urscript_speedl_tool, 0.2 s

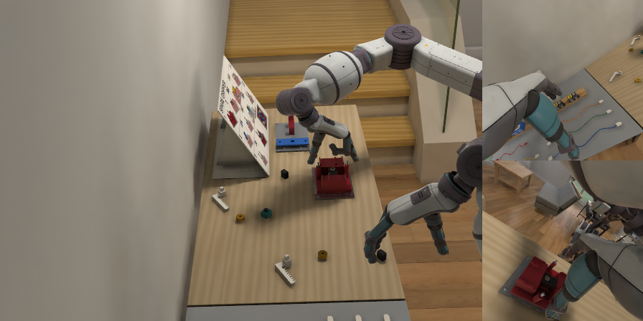R 215 1146 1748, 3 100 0, 100 -3 -4, 83, tips 21 -13 152, 21 127 154, 8 55 93. L 278 907 1030, 0 100 0, 100 0 -2, 119, tips 21 14 152, 30 -130 154, 6 -130 154. Base. Camera 1257, -4 54 84, 100 7 0

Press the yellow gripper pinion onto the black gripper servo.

speedl(in_tool([0.002, 0.001, 0.000, 0.00, 0.00, 0.00]), a=5) # right
rq_move(73) # right
set_thumb([0.000, 0.007, 0.003]) # right
set_index([0.001, -0.009, 0.002]) # right
set_middle([0.000, 0.000, 0.000]) # right
speedl(in_tool([0.000, 0.000, 0.000, 0.00, 0.00, 0.00]), a=5) # left
rq_move(0) # left
set_thumb([0.000, 0.000, 0.000]) # left
set_index([0.000, 0.000, 0.000]) # left
set_middle([0.000, 0.000, 0.000]) # left
set_base([0.000, 0.000, 0.00])
